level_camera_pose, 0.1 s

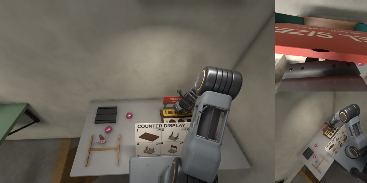R 290 719 486, -8 97 23, 95 1 31, 19. Base. Camera 1620, 0 73 68, 100 0 0
R573680372492597523595501531019 B500500500

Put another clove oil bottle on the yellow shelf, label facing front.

R573680371492597523595501531033
